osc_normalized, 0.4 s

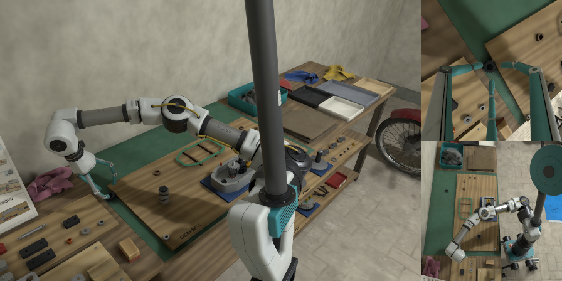R 663 41 57, -9 -36 -93, -94 -28 20, 50, tips 0 -31 200, 27 16 200, -27 16 200. Base. Camera -107 584 872, 43 -70 -56, -84 -54 3

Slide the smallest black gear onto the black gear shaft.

[0.005, 0.004, -0.051, 0.000, 0.000, 0.000, 0.43, 0.000, 0.000, 0.000, 0.000, 0.000, 0.000, 0.000, 0.000, 0.000, 0.000, 0.000, 0.000]
